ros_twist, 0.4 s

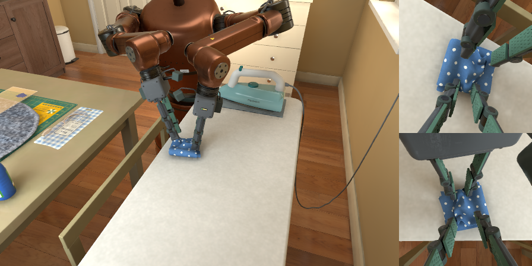R 802 240 763, 9 38 -92, 95 26 19, 37. L 793 312 731, 5 -17 -98, -97 -26 0, 24. Camera 1494 565 1302, -77 -27 -59, -33 94 0

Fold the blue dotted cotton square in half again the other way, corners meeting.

right_twist: {linear: {x: 0.000, y: 0.000, z: 0.000}, angular: {x: 0.00, y: 0.00, z: 0.00}}
right_gripper: {position: 0.037}
left_twist: {linear: {x: -0.009, y: -0.003, z: 0.010}, angular: {x: 0.00, y: 0.00, z: 0.00}}
left_gripper: {position: 0.010}
